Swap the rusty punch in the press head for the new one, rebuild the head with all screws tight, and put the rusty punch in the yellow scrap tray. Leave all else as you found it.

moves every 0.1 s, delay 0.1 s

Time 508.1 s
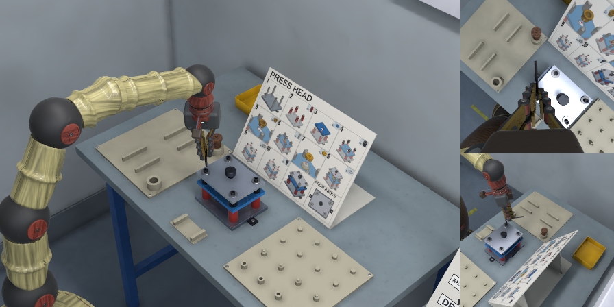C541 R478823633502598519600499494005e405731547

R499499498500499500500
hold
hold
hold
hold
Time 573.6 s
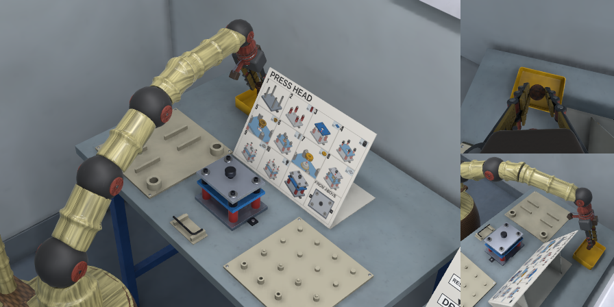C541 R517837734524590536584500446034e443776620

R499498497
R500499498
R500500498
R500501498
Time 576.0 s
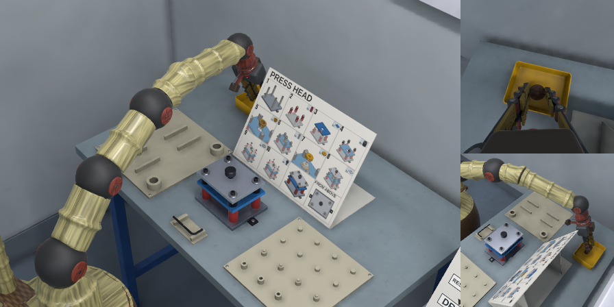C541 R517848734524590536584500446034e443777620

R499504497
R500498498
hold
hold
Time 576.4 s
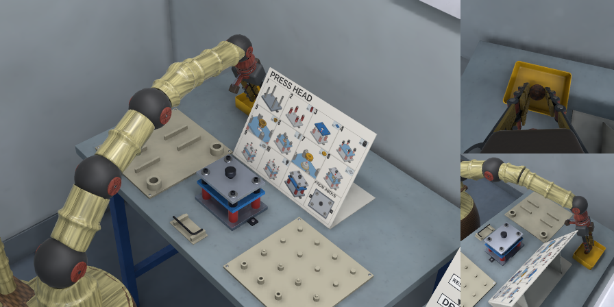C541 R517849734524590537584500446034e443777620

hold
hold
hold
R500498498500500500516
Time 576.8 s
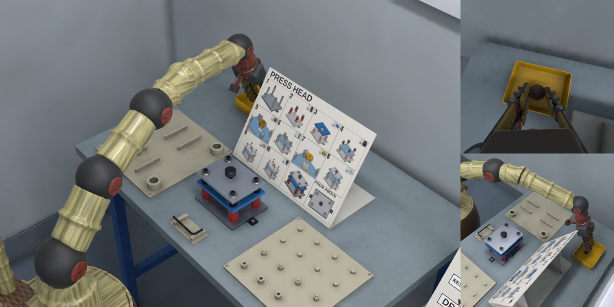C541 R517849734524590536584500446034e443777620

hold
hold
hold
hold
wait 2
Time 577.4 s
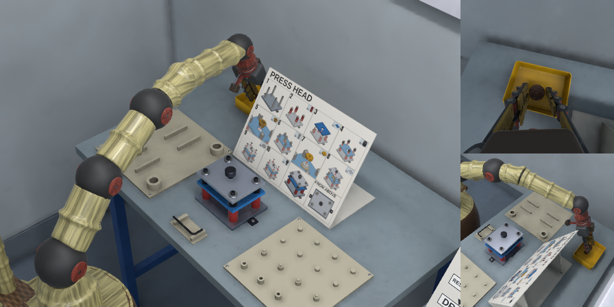C541 R517849734524590536584500446045e444778620

hold
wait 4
R499498497
hold
hold
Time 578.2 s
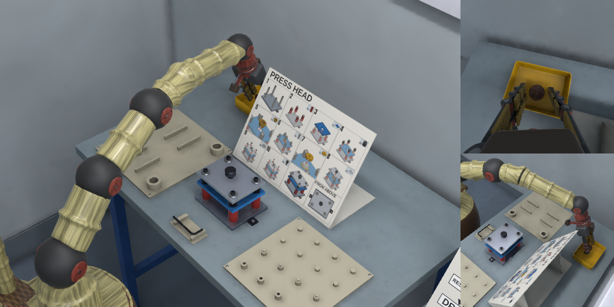C541 R517849733524590536584500446050e443777620

hold
R496487494
R491475488500500500530
R481465482
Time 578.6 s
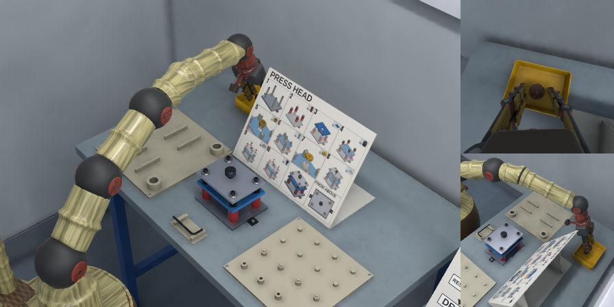C541 R517848733524590536584500446050e443776619

R471465477
R463468476
R461472477
R464477479
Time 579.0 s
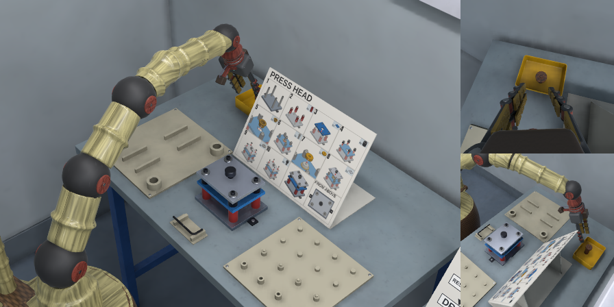C541 R505833724524590537584500446055e434759609

R470481482
R478486487
R486490491
R494495495
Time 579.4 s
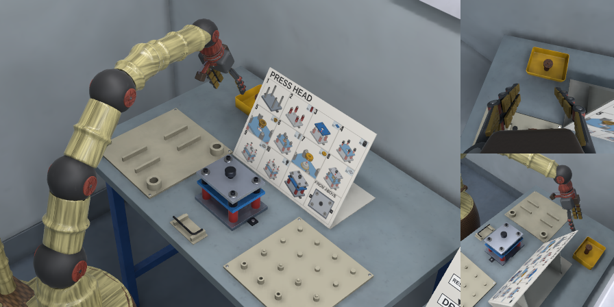C541 R492825717525590537584499446080e425749600

R498498497
hold
hold
hold
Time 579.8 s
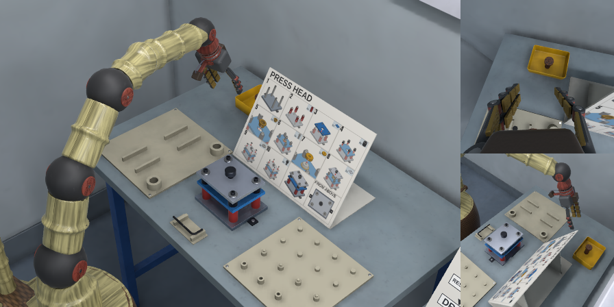C541 R491825715524590536584500446080e424748599

hold
hold
hold
hold
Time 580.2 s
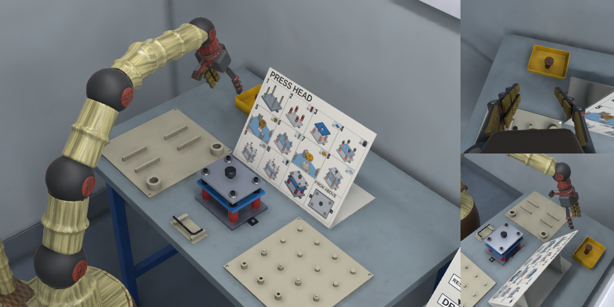C541 R490824715524590536584500446080e424748599

hold
hold
hold
hold
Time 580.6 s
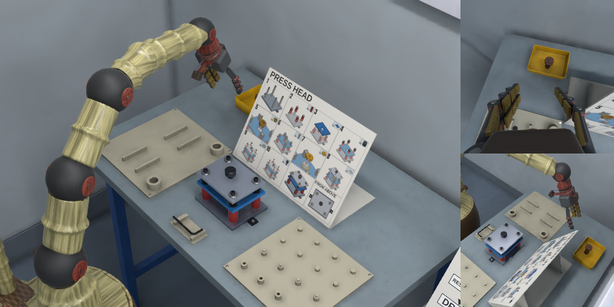C541 R491824715524590536584500446080e424748599

done
